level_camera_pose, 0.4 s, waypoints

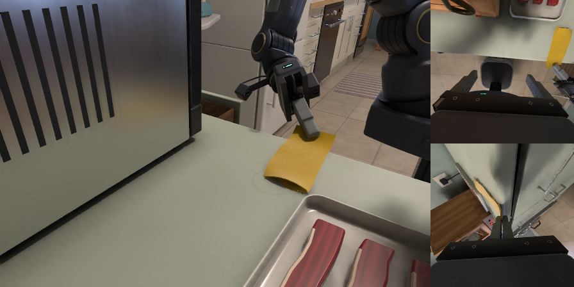R 165 237 461, 19 40 -90, 30 84 44, 3. L 347 76 317, 0 100 0, -82 0 57, 110. Camera 1130, 1 49 87, 100 -2 0
R541559365519540410530584544003 L587519329500600500418500557110

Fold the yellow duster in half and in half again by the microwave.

R539539362518543411534582546005
